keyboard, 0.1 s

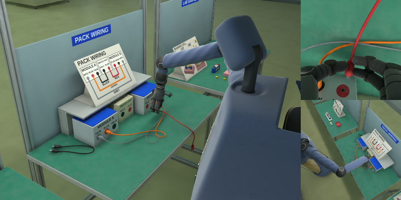R 56 1072 1865, -9 99 6, -41 1 -91, 9, tips 0 -18 159, 15 12 159, -15 14 161. Base. Camera 1124, 0 47 88, 100 -1 0

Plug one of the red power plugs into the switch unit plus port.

> x9
